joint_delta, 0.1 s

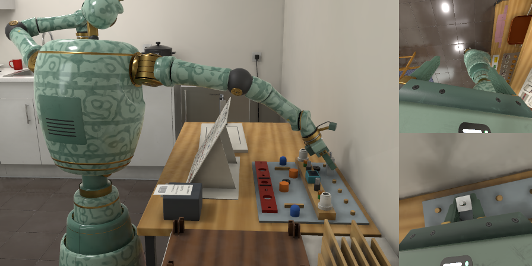R joints 74 84 -116 49 96 -29 -117, 299 -857 48, 18 -55 -81, -95 -30 0, 24. L joints 145 60 -116 115 157 -118 91, 394 295 369, 0 0 -100, 0 -100 0, 110. Torso joints 330. Base. Camera -1223 -962 609, 88 37 -28, 38 -92 -2

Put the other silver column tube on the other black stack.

R508507505508490490505476
